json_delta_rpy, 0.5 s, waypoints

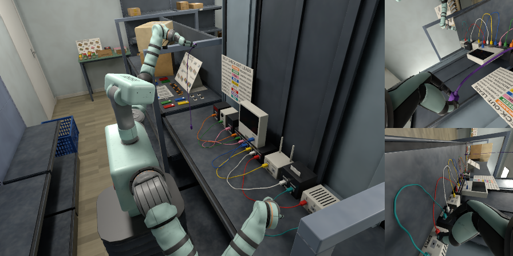R 456 -330 120, 68 -14 -72, 21 98 0, 14, tips 12 20 105, 13 58 105, 5 36 62. L 462 497 574, 93 1 -38, -1 100 0, 5, tips 13 -27 105, 13 -51 105, 6 -38 54. Base. Camera -13 -774 882, 27 80 -53, 93 -36 -7

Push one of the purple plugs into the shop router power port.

{"right": {"position": {"x": 0.0, "y": -0.1, "z": -0.2}, "thumb": {"thumb_x": 0.2, "thumb_y": 0.0, "thumb_z": 0.0}, "index": {"index_x": 0.0, "index_y": -0.1, "index_z": 0.3}, "middle": {"middle_x": 0.1, "middle_y": -0.4, "middle_z": -0.1}}, "left": {"position": {"x": -3.9, "y": -72.6, "z": 2.6}, "grip": 0.00, "thumb": {"thumb_x": -0.4, "thumb_y": -8.0, "thumb_z": -2.0}, "index": {"index_x": 1.6, "index_y": 7.4, "index_z": -2.2}, "middle": {"middle_x": 0.0, "middle_y": 0.0, "middle_z": 0.2}}}
